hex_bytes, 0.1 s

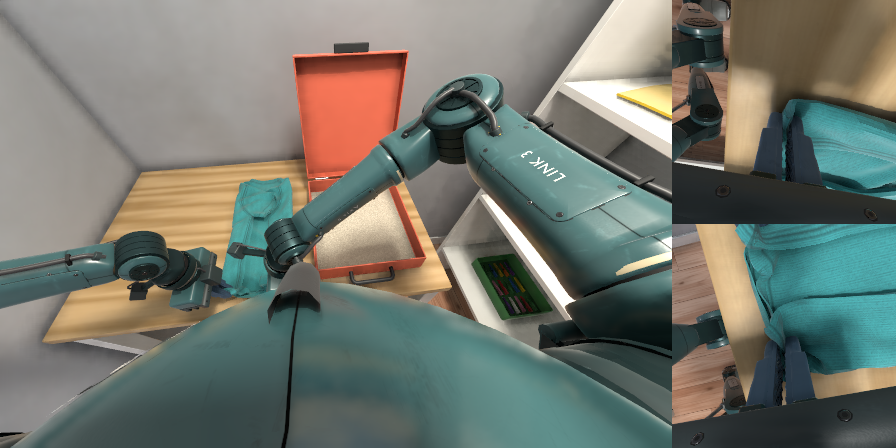R -142 509 203, -30 95 2, -11 -6 99, 5. L -257 510 189, 20 97 9, -14 -6 99, 5. Base. Camera 535, 0 80 60, 100 0 0

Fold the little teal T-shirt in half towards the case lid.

8117EF7B98068107FCF657EA7E97B58168117FDF02800800800
